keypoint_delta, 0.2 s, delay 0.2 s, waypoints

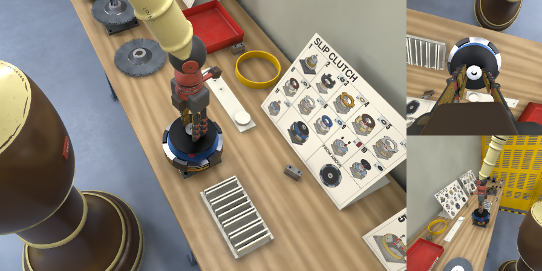R -34 808 543, 1 100 0, -67 0 74, 40. Base. Camera 962, 0 84 54, 100 0 0

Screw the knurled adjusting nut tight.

R500499499514499485485500516 B500500500
